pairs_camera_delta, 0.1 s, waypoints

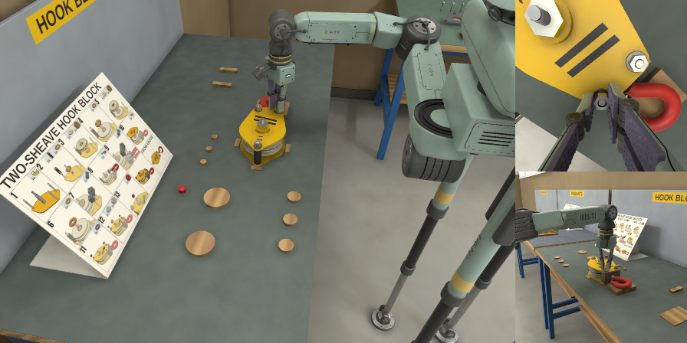R 63 -205 1199, 0 73 69, -51 -59 63, 16. Base. Camera 1603, 0 -73 -68

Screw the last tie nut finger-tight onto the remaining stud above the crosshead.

rotation rx=+0.1 ry=+19.8 rz=+18.6 grip=-16 | base forward=+0 left=+0 turn_left=+0.0
